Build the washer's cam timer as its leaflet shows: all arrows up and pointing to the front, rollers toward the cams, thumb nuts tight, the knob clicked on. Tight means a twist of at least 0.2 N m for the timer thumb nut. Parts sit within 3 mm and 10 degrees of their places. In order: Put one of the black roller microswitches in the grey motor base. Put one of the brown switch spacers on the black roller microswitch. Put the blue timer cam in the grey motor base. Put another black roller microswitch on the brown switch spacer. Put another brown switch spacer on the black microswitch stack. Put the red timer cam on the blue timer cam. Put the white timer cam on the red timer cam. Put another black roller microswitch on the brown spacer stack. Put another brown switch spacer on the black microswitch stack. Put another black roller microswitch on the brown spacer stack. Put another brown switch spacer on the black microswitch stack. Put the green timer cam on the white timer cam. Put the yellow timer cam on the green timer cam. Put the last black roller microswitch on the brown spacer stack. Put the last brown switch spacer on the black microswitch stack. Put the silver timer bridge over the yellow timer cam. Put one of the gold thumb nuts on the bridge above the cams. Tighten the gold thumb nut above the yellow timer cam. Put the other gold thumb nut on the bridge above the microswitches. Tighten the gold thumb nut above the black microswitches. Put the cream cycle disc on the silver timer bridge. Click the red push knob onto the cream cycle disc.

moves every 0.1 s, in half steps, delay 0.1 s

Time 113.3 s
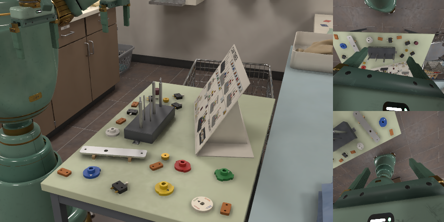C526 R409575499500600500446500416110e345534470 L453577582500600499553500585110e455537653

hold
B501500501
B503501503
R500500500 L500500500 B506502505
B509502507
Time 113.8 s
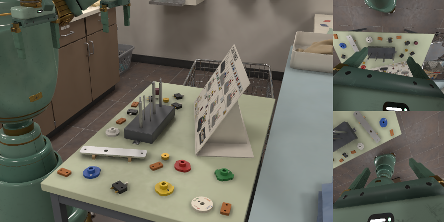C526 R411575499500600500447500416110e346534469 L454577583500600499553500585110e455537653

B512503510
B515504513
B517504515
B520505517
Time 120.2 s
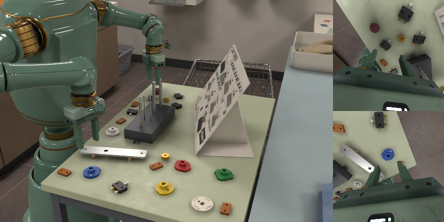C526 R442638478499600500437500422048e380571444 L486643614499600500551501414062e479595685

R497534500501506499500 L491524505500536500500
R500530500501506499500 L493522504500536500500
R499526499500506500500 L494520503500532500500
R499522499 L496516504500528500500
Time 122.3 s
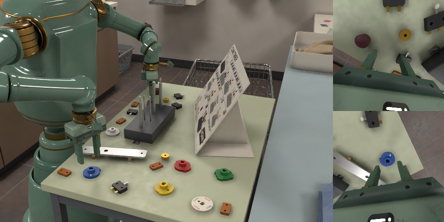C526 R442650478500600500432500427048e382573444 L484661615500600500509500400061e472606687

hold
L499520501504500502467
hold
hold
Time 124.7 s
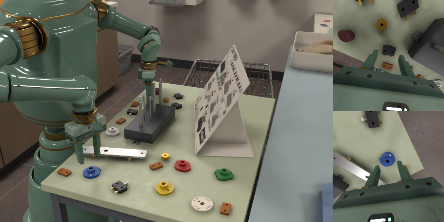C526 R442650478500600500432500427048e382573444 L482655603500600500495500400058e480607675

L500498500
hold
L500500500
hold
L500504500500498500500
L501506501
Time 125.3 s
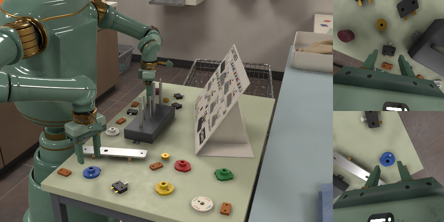C526 R442650478500600500432500427048e382573444 L482656603500600500495500400058e480607675

L500508500500498500500
L501510499500496500500
L500510497
L500510500500498500500
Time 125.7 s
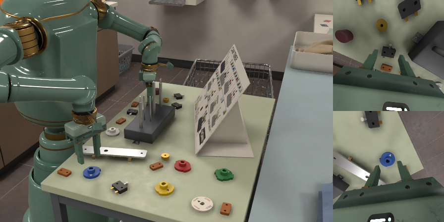C526 R442650478500600500432500427048e382573444 L483658603500600500498500400058e480608675

L499510501
L499510501
L499510501
L500510500
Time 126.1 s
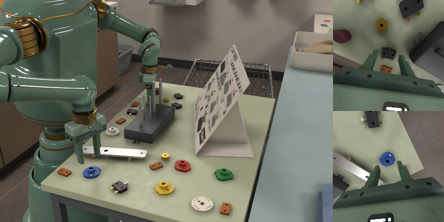C526 R442650478500600500432500427048e382573444 L482660603500600500498500400058e479609675

L500510500
L500508500
L500508500
L500508500
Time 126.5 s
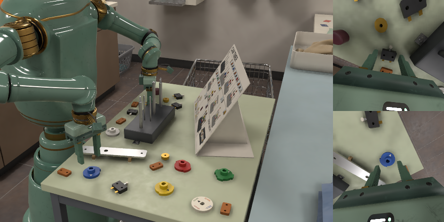C526 R442650478500600500432500427048e382573444 L483662603500600500498500400058e478611675

hold
L499502501
hold
hold
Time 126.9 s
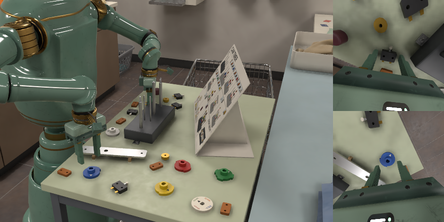C526 R442650478500600500432500427048e382573444 L482663603500600500498500400058e477611675

L500500500500500500470
hold
hold
hold
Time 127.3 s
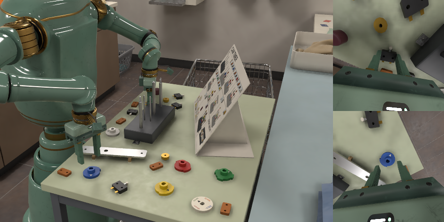C526 R442650478500600500432500427048e382573444 L483663603500600500498500400040e477612675

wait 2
L500494500
L500490500
L500482500
L501474499500498500500
L501462499500496500500
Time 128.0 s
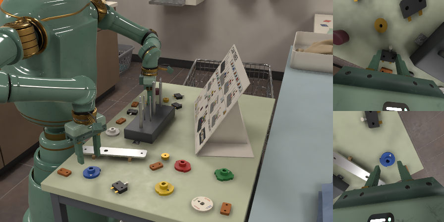C526 R442650478500600500432500427048e382573444 L483661603500600500498500400040e478610675

L500454500500494500500
L499442499500484500500
L496436493500476500500
L493432487501470501500e531454480
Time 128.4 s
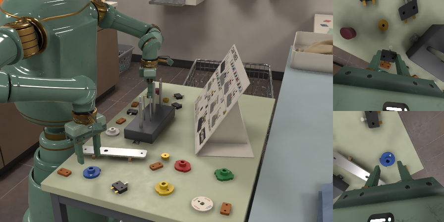C526 R442650478500600500432500427048e382573444 L483651603500600500505500400040e482604675

L490430480501466501500e534450472
L486432472500464500500
L483438464500464500500
L479446457501464501500
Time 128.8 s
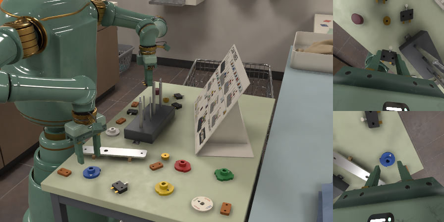C526 R442650478500600500432500427048e382573444 L481637598500600500529500404040e489593669

L478450452501462501500
L478454447500462500500
L478458441500464500500
L483464437499464501500
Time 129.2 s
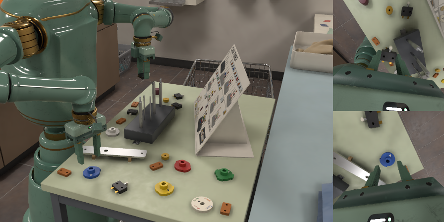C526 R442650478500600500432500427048e382573444 L476626588500600501555501416040e496580656

L489468434499464501500e511466430
L496474433499464499500
L502478431499464499500
L510484431497464500500
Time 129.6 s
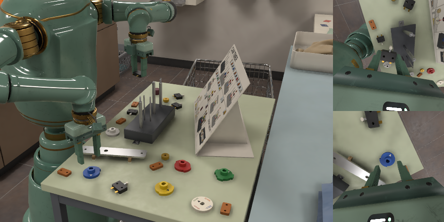C526 R442650478500600500432500427048e382573444 L474619574500600501575501434040e499571640

L517490433497464500500
L523496436499468499500
L525500439500472500500
L524502446497482500500
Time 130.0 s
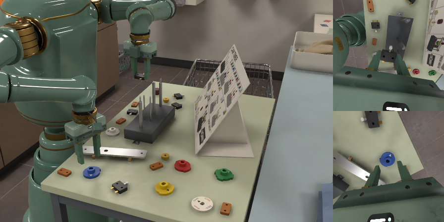C526 R442650478500600500432500427048e382573444 L477617559500600501590501456040e498566628

L520504454497490500500e493514463
L516508464
L511512474
L505512487
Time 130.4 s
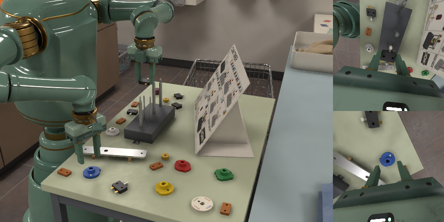C526 R442650478500600500432500427048e382573444 L481617549499600501594501465040e497567619

L503508497
L501504501
hold
hold
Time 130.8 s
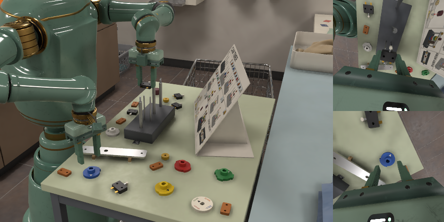C526 R442650478500600500432500427048e382573444 L482620547499600500594501465040e496569618

L499502501
L499506501
L500510503
L500514503
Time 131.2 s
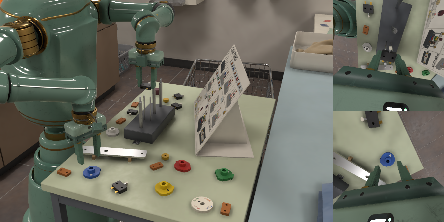C526 R442650478500600500432500427048e382573444 L482621547499600500594501465040e496570618

L500516500
L500516500500500497500
L501518501
L501518501
